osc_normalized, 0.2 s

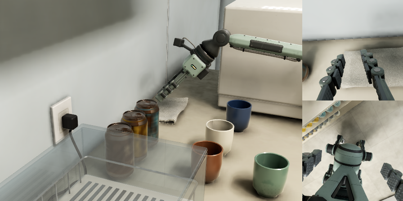R 407 15 223, 0 0 -100, 0 -100 0, 116. L 729 601 84, 35 58 -74, 84 -55 -3, 35. Camera -254 1060 491, 85 -36 -37, -39 -92 1

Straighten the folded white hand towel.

[0.000, 0.000, 0.000, 0.000, 0.000, 0.000, -1.00, -0.063, 0.035, -0.032, 0.045, -0.061, 0.219, 0.39]
